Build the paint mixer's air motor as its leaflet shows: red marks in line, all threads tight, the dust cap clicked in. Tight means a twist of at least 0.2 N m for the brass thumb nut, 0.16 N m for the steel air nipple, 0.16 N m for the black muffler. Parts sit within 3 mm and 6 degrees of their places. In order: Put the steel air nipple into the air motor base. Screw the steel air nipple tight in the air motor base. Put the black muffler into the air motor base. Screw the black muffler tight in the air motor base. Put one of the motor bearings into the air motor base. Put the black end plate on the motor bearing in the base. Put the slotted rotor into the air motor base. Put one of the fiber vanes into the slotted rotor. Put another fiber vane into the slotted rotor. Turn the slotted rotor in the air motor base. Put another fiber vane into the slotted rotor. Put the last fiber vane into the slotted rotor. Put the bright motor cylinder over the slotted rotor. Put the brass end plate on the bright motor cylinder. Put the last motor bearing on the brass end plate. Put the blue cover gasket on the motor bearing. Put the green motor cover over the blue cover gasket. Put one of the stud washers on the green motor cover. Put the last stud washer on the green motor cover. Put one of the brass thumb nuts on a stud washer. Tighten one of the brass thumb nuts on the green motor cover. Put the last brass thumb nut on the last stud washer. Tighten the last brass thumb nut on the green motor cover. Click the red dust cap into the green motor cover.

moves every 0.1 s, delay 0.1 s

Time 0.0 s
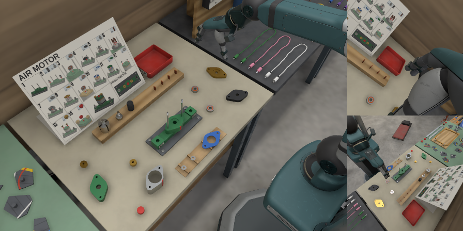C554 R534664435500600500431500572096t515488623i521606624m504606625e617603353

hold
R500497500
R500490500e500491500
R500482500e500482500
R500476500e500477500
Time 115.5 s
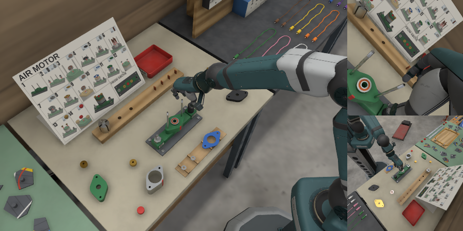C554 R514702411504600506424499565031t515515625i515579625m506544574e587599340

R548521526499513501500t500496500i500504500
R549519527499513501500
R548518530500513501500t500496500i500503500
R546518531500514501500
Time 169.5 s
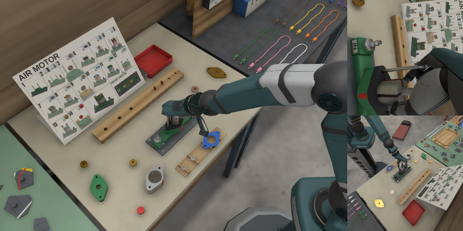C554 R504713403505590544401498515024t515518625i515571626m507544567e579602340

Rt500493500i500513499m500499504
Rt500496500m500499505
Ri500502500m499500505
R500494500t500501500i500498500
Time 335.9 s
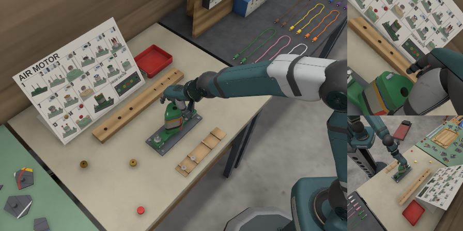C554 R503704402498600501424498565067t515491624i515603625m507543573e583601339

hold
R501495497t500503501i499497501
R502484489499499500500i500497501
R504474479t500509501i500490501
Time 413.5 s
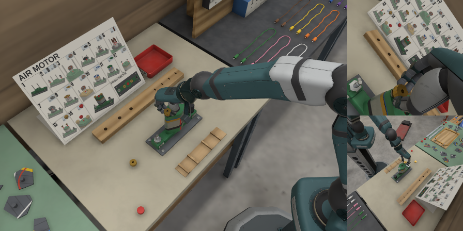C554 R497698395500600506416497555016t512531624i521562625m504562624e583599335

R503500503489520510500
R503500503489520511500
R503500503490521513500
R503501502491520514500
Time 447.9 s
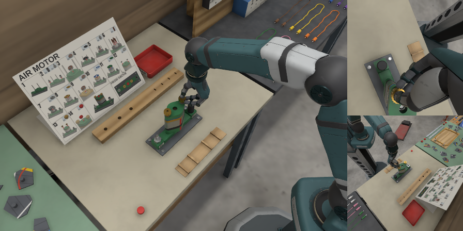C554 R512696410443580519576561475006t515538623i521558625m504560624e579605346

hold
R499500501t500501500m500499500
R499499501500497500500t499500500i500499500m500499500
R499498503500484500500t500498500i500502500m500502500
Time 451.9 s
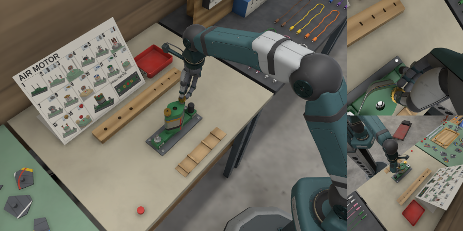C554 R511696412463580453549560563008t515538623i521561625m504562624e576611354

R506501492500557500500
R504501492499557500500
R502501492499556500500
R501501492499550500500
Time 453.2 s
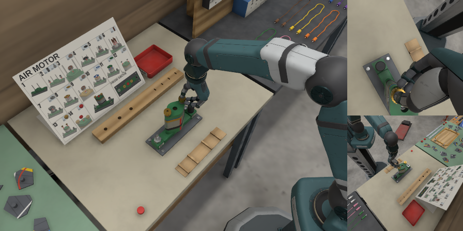C554 R513696409444579524573561470008t515538623i521561625m504562624e579605345

R500498503500484500500t500492501i500505501m500504501
R500497505500468500500t500488502i500507501m500506501
R500496508500455500500t500489502m500505501
R498497509500447500500t500493501
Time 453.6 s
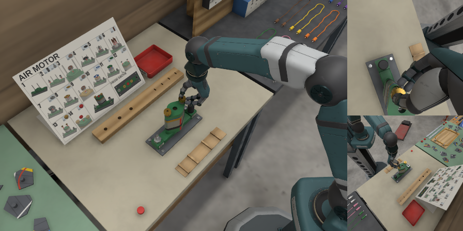C554 R512696410440580511578561486018t515532624i521565625m504565625e579605346

R496499508500443500500t500497500
R494499507500443500500
R494500506500443500500
R492500505500443500500
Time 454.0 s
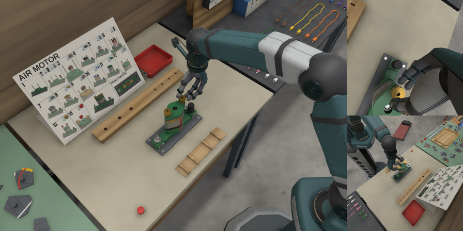C554 R511695411450580466566560545027t515526625i521568626m504568625e578608351

R492500503500443500500
R491500502500443501500
R491500500501443501500
R492500498500443501500
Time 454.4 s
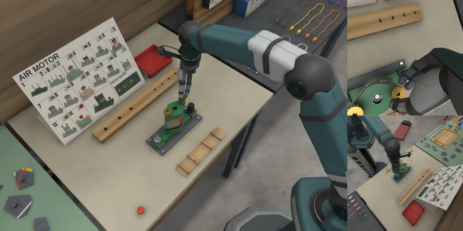C554 R510695412490580440513561579028t515525624i521568626m504568625e573615356

R492499495500443500500
R493499494500443500500
R494499493500443500500
R496500492500443500500
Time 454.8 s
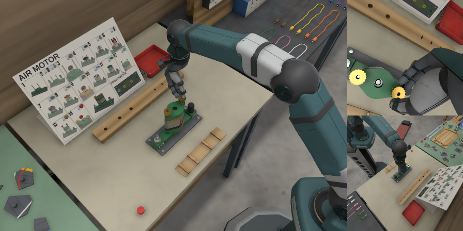C554 R508695411536580452452560563028t515525624i521568626m504568625e568620358

R498502492500443500500
R499504491500444500500t500506500i500494500m500495500
R501505493500450500500
R501503494500459500500i500494500m500495500
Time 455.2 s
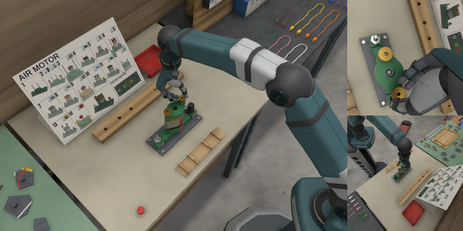C554 R508696409560580493421560509026t515526624i521567626m504567625e565620356

R502502497500475500500t500505500i500494500m500494500
R501501499500493500500t500504500i500499500m500495500
R500500502500515500500t500504500m500494500
R500500505500533500500t500505500m500500499
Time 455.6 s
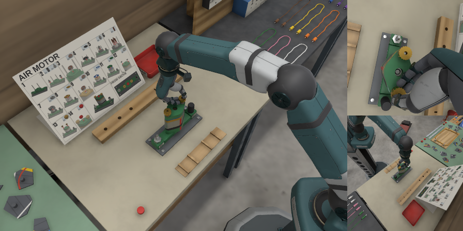C554 R508696408558580516423560479013t515533625i521562626m504561626e565618353

R501500508500547500500t500503499i500494499m500498499
R502500509500555500500t501505498i500492498m500496498
R503500509500559500500
R505500508500559500500i500495498
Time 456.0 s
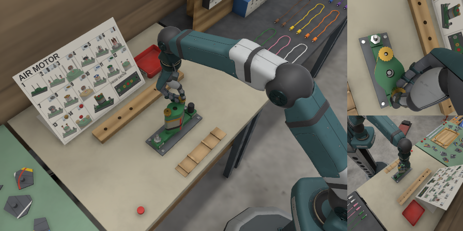C554 R508696409557580482424560524009t515536624i521560626m504561626e566620357

R508500507500559500500
R509500506500560500500
R510500504500560500500
R509500502500560500500t500502499
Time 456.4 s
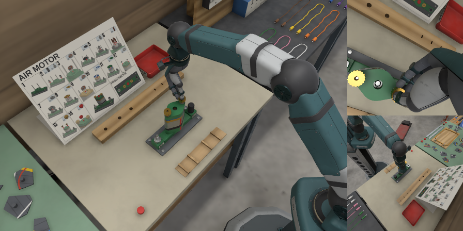C554 R508696411525580445466560573007t516537623i522559625m504560625e569619358

R510500500500560500500
R510500498500559500500
R510500496500559500500
R509500494500560500500
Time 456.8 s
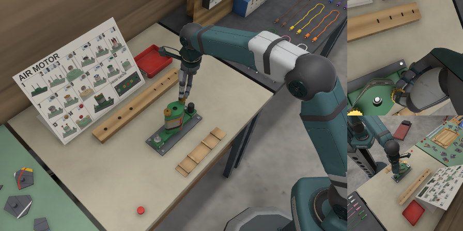C554 R510696412476580445531560574006t516537623i521558625m504559625e575613355

R507500492499560500500
R505500491499559500500
R503500491499559500500
R500500490500558500500
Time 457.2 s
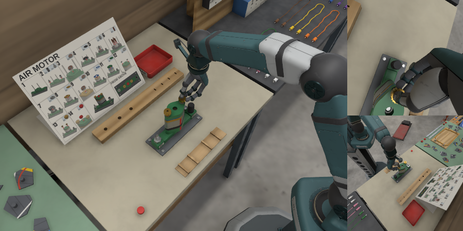C554 R512696411443580480575560527006t516537623i521557625m504559625e579607349

R498500491500552500500
R497500493499543500500m501496498
R498500497499526499500
R498500499500511500500
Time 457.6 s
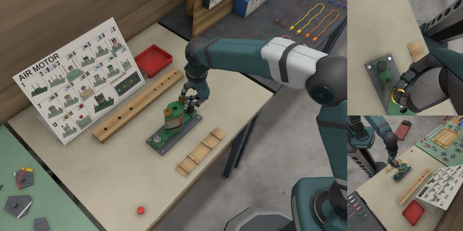C554 R513696409444579523574561470005t516538623i521557625m504559625e579605345

hold
hold
R498499501t500501500i500499500m500497499
R499498501500498500500t500501500m500499500
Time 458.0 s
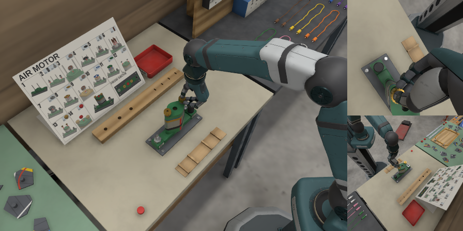C554 R512696409446580528571560464005t516538623i521557625m504559625e579605345

R499497503500484500500t500499500i500501500m500501500
R499497506500468500500t500496500i500503500m500503500
R499497508500454500500t500494500i500504499m500505499
R498498509500446500500t500491501i500508500m500508499
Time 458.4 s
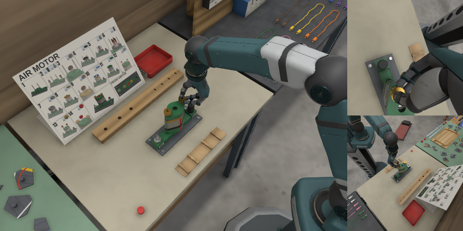C554 R512695410441580510579560486010t516536623i522561625m504562626e579605346

R497499509500443500500t500491501i499508500m500507499
R495500509500442500500m500504500
R495500507500441500500t500496501i500502501
R493499506500441501500m500499501
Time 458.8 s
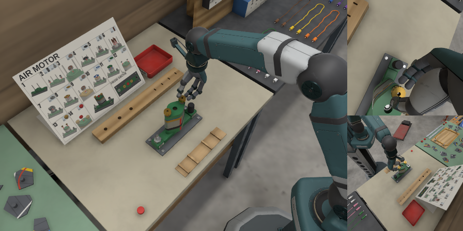C554 R511695412452580464565560547027t516527624i521569625m504569625e578608351

R492499503501442501500i500499500
R491500502500442501500t500499500
R491501500500442500500
R491501498500442500500
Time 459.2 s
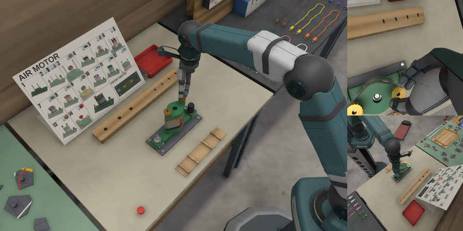C554 R509695412494580440509560579028t515526624i521568625m504568626e574614356

R492500496500442500500
R494499494500441500500
R495500493500441500500
R495500492500442500500
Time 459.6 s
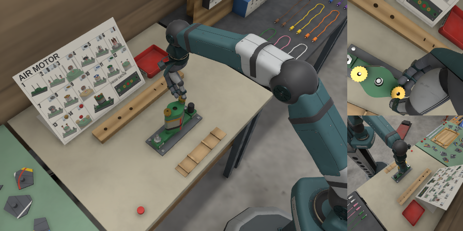C554 R508695411540580455447561560028t515525624i521568625m504568626e568620358

R497501491500442500500
R499503491500443500500t500505500i500495500m500494500
R500503492500449500500
R500503494500457500500i500495500m500494500
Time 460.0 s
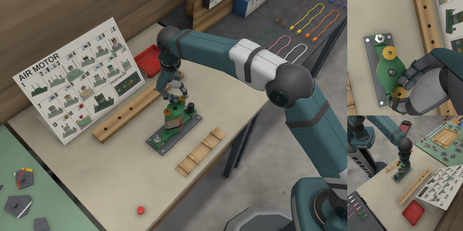C554 R508696409560580498420560503024t515527624i521566625m504566626e565620356

R501502496500474500500t500504500i500495500m500494500
R501501499500493500500t500504500i500495500m500497500
R500500502500515500500i500495500m500500499
R500500505500533500500t500504500i500499500
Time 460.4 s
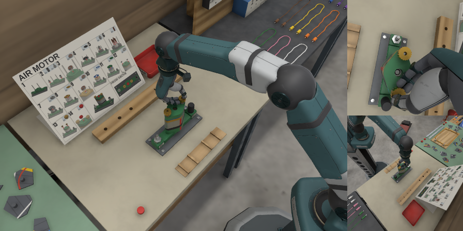C554 R508696408558580515423560480014t516532624i521561626m504561626e565618353

R501500508500547500500t500504500
R502500510500555500500t500504500
R503501510500559500500t499504500
R505500510500560500500t500502499i500496499
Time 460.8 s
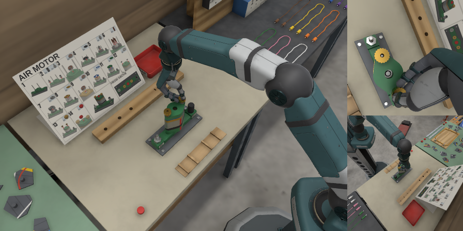C554 R508696410555580475427560532011t515536625i521561626m504562625e565621357

R506500508500559500500t501506498i500494498m500498499
R507500507500559500500
R509500505500559500500m500497499
R510500503500559500500
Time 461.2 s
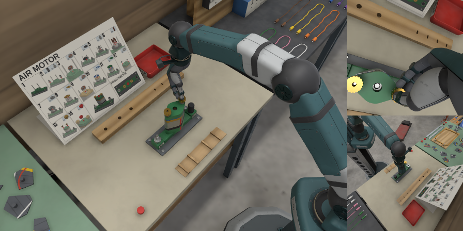C554 R508696411518580442476561576007t515538624i522559625m504561624e569619358

R510500501500559500500
R510500498500559500500m500499500
R509500496500558500500
R508500494500558500500
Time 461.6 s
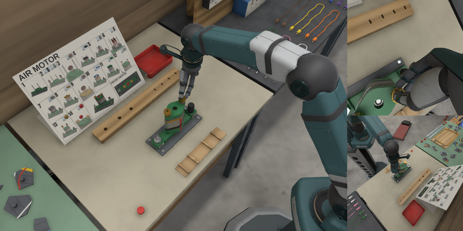C554 R510696412469580448540560569006t516538624i522558625m504560624e575613355

R507500493500558500500
R505501491500559500500
R503501490500559500500
R501501491499558500500
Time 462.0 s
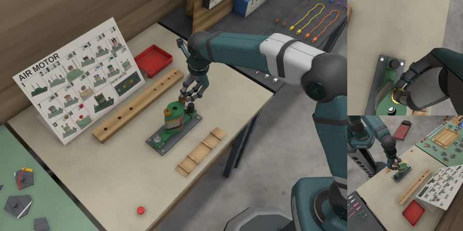C554 R512696411441580488578561517005t516539623i522558625m504560624e579607349

R500500492499552500500
R498500493499542500500
R498501496499525500500i499498500
R498501498500510500500
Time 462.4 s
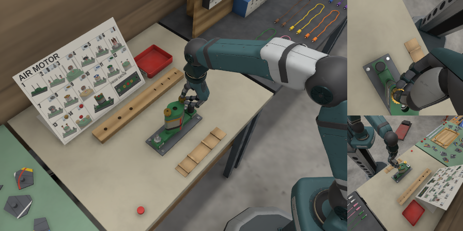C554 R512696409446579527571561465004t516539623i521557624m504560624e579605345

hold
hold
R498500500i500499500
R498499501500497499500t500501500
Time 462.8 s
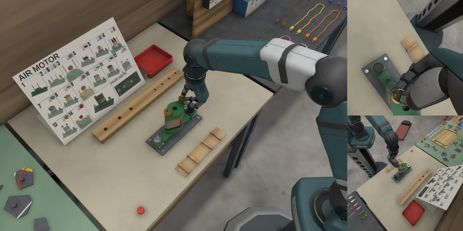C554 R513696409447579530570561462004t516539623i521557625m504560624e579605345

R499498503500483499500t500499500i500501500m500501500
R500498506500467500500t500496500i500503500m500503500
R499497508500453500500t500494500i500505499m500505499
R498498509500445500500t500489500i500509499m500508500
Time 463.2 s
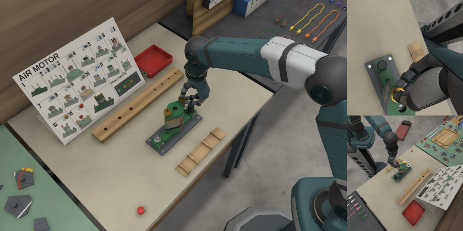C554 R512696410441580512578560484008t516538623i521560625m504562625e579605346

R497499510500441500500t499490501i500509500m500505501
R496499508500441500500t499492501i500507500
R495499507500441500500i500502501
R493500506501442501500t500498500i500499500
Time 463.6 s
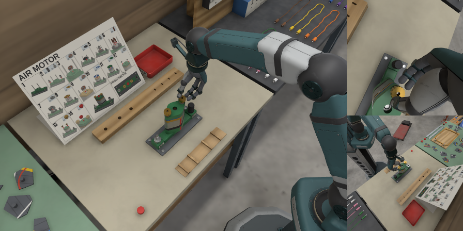C554 R511695411451580465565560546027t515527624i521570625m504568625e578608351

R491501504501442501500
R491500502500441500500t500499500
R491500500500441500500
R491500498500441500500
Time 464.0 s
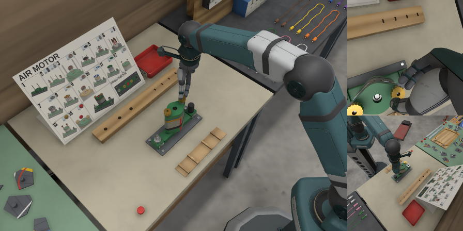C554 R509695412493580440509561579027t515526624i521569625m504568625e574614356

R491500496500442500500
R492500494500442500500
R494500493500441500500
R496500492500441500500
